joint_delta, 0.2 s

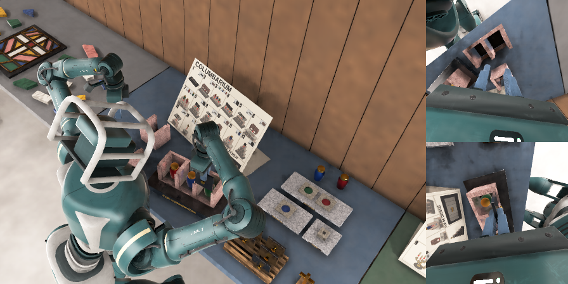R joints 133 30 -102 112 -51 87 -38, 335 -77 185, -1 0 -100, -91 -43 1, 5. L joints 170 78 -119 132 -43 115 32, 216 304 221, 0 0 -100, 49 87 0, 31. Torso joints 255. Base. Camera -144 -752 1308, 39 53 -75, 83 -56 4

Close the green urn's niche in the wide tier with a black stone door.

R499502499504498498501495 B500500500
